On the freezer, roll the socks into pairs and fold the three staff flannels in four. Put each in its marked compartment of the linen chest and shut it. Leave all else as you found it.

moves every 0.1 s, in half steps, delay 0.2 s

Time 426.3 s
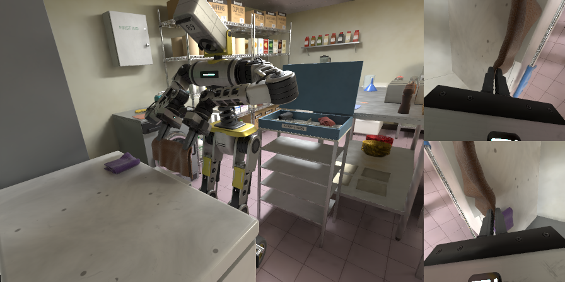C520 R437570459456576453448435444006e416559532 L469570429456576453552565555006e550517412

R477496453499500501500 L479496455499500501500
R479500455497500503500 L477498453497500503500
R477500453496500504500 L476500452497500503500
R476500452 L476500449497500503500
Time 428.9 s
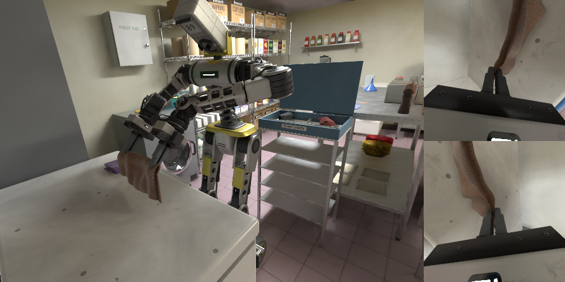C520 R417568421452571448452429448006e419547515 L449568391452570448548571551006e546514412

R486520491499498501500 L490520485499500501500
R495522497 L496520493
R501524504499500501500 L504522502499500501500
R508524509497500503500 L507526507499500501500
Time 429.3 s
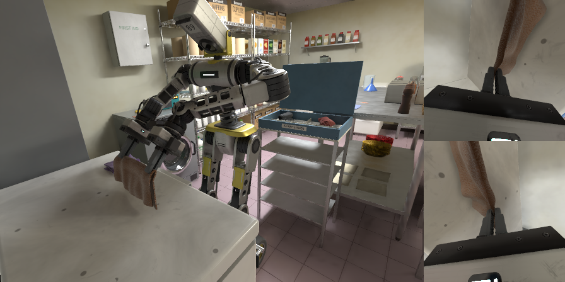C520 R414571419451570447453428449006e419548515 L447571388451570448548572551006e544516412

R512526513 L511528512499500501500
R512528516 L515526514499500501500
R512526513499500501500 L515526514499500501500
R513524512 L512526513497500503500
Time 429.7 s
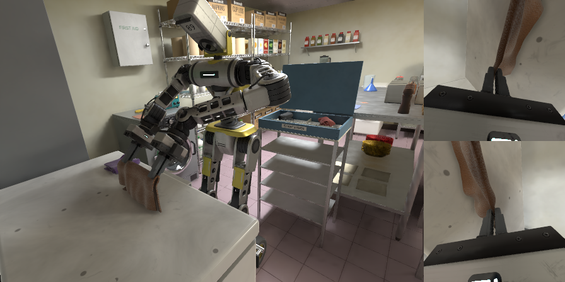C520 R416577421451568446454427450006e419551517 L448577390450569447547573550006e544519412

R513522515499502501500 L512524516
R515522516497500503500 L513522515499500501500
R515522516497500503500 L515520516497500503500
R515522516499500501500 L516520518
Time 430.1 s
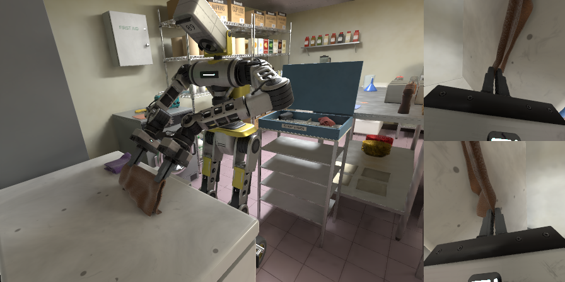C520 R419582424450567446454426451006e420555520 L451582393449567446546574549006e547523413

R513520515499500501500 L517520517499500501500e510506502
R515520516497500503500 L516520515499500501500
R515518516 L515520514497500503500
R516520515497500503500 L516520515497500503500
